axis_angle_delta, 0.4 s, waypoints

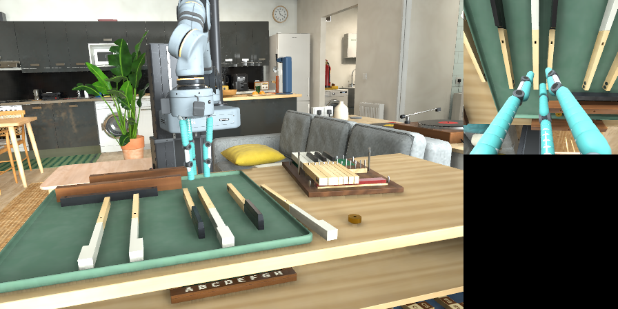R 615 -166 88, 0 1 -100, 55 -84 0, 31. Base. Camera 1389 -418 303, -89 40 -21, 42 91 -4

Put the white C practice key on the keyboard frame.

position: -0.2 -8.5 -0.8; rotation: -0.01 0.00 -1.00 26.0
base: 0.0 0.0 0.0
